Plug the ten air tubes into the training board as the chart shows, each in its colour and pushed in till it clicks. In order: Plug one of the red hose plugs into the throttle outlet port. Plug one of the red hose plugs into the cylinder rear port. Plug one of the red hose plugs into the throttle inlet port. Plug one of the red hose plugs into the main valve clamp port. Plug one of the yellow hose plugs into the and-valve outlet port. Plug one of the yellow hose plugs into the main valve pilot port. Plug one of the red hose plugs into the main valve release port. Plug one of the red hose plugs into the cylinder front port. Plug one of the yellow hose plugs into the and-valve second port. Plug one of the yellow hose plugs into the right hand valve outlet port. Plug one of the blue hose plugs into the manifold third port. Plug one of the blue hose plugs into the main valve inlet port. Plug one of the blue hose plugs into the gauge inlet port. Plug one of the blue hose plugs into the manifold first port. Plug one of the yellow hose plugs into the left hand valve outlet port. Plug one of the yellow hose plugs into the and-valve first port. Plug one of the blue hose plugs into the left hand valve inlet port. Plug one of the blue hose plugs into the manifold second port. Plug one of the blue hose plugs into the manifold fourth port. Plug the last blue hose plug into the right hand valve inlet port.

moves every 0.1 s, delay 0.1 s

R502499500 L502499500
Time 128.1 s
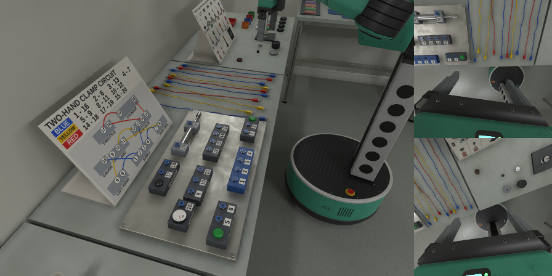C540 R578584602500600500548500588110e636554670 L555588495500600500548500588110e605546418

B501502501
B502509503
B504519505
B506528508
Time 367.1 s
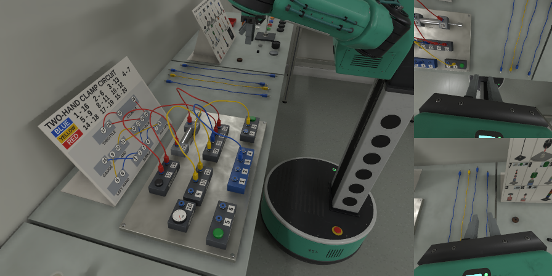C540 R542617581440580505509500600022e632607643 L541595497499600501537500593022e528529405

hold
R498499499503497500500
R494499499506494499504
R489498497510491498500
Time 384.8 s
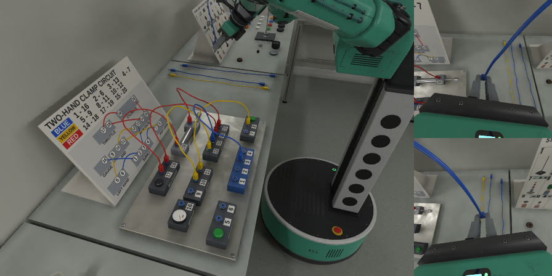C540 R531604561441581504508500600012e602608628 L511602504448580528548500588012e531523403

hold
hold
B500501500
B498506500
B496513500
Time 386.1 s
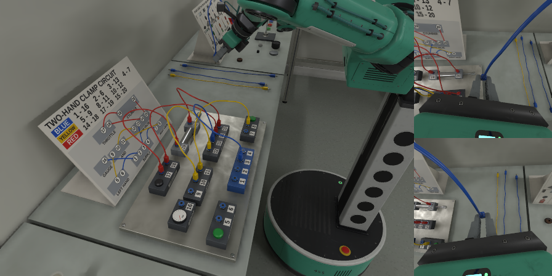C540 R531605531441581504508501600012e602608593 L511602474448581528548500588012e531523368

B480565500
B479568500
B479570500
B478571501
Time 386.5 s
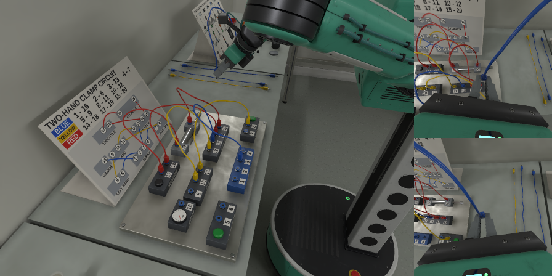C540 R531604501441581504508500600012e602608564 L511602444448580528548500588012e531523339

B478572501
B478572501
B478571500
B478569500
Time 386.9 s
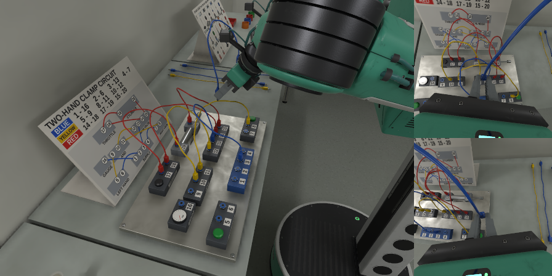C540 R530604470441581504508500600012e601608533 L511602412448580528548500588012e531523308

B479567500
B480564500
B481560500
B483556501
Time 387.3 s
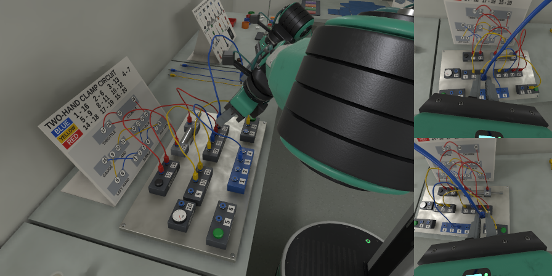C540 R531604441441581504508500600012e602608505 L511602383448580528548500588012e531523279

B485551501
B486546500
B488540500
B490534500
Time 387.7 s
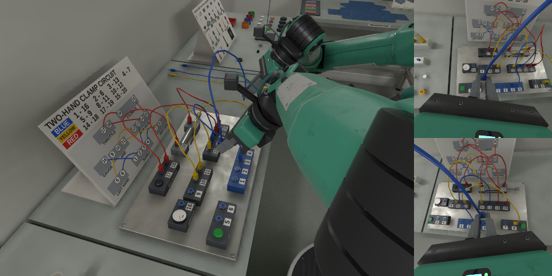C540 R530604419441581504508500600012e601608484 L511603362448580528548500588012e531523259

B492527500
B494519500
B496512500
hold
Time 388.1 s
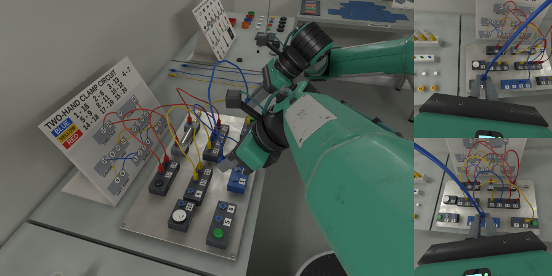C540 R530604408441581504507500600012e601608475 L511602351448580528548500588012e531523250

hold
hold
hold
hold
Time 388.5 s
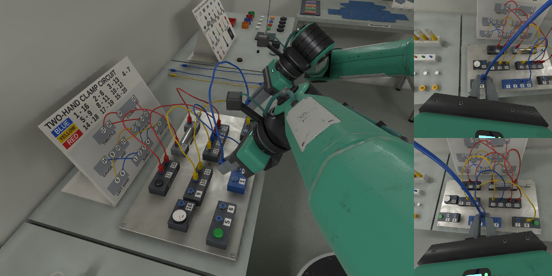C540 R530605408441581504507500600012e601608475 L511602351448580528548500588012e531523249

hold
hold
R501500500 L500500501
R501502499 L494504505
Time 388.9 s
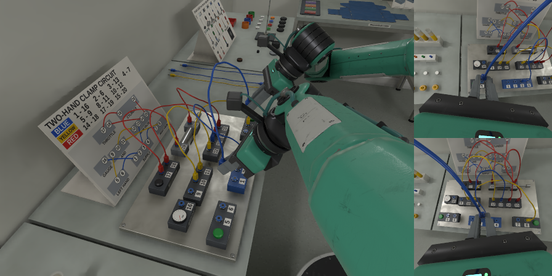C540 R530604408441581504507500600012e601608475 L511602350448580528548500588012e531523249

R502505498 L487510509
R503509496 L478517514500501500500
R504512495 L472524518e487516520
R504513494 L470528519500502500500e487518522
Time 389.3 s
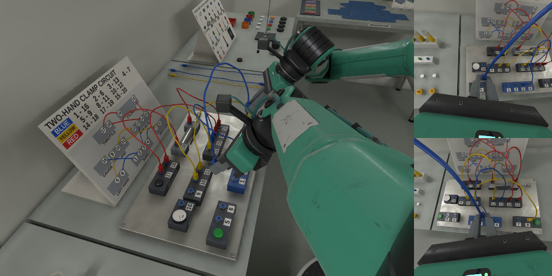C540 R531607407441581504508500600012e602610474 L504608355448581528548500588012e527528255

R503513494 L472530518e487520522
R503513494 L475532516e487523521
R503512494 L477535514501501500500e488525520
R503512494 L480538512500502500500e489527519
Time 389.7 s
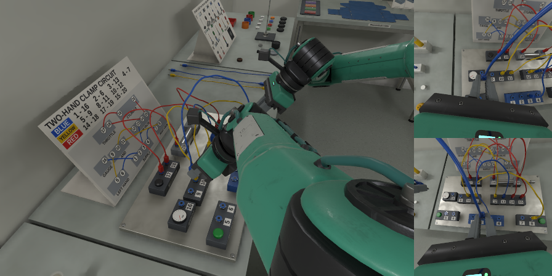C540 R532613404441581504508500600012e604613473 L492621363449581529550500587012e522536264

R503512494 L484540510500502500500e490529517
R504513494 L490542508500502501500e491530516
R504512495 L496542505e493531513
R503510495 L500536503501501500500e495527510
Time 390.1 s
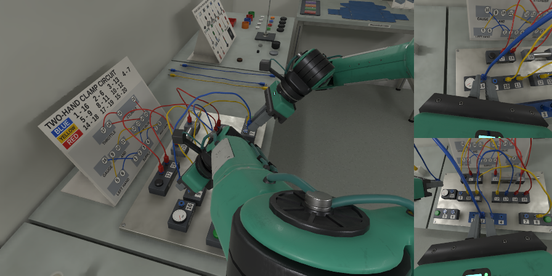C540 R533619402441581504508500600012e606616472 L485639367450581530552501585012e519548270

R502507496 L501526500
L501512499
hold
R501499499500501500500 L501499500
